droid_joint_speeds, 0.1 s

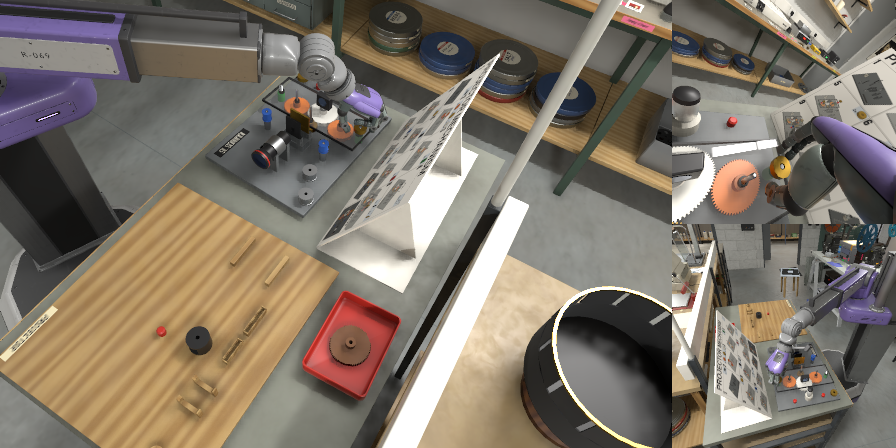R joints -56 87 193 7 -52 -13, 460 661 63, 0 -2 -100, 41 91 -2, 40, tips 15 20 122, 24 75 123, 6 75 123, -9 31 78, -18 32 71. Torso joints 662. Base. Camera 1033 111 842, -42 37 -83, 59 80 6

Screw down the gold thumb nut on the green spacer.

[0.23, 0.01, 0.162, 1.12, -0.99, -2.44, 0.61, 0.001, 0.024, -0.001, -0.010, -0.025, 0.000, 0.000, -0.026, 0.000, 0.000, 0.000, 0.000, 0.000, 0.000, 0.000, 0.000, 0.000, 0.000, 0.00]
